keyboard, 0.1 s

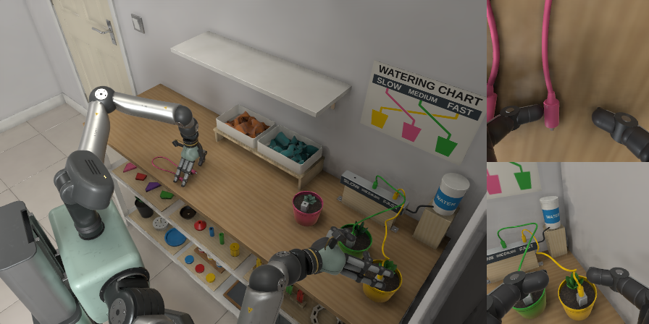R 276 814 561, 88 23 41, 42 0 -91, 36, tips 0 -28 129, 23 103 129, 0 26 131, -23 102 129. L -236 1104 1158, 0 100 0, 56 0 83, 47, tips 0 33 130, 23 -100 132, 0 -32 132, -23 -103 128. Base. Camera 1107, -2 68 74, 100 3 0

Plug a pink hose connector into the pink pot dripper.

L> a1 s2 x10 thumb 0 -1 0 middle 0 1 0
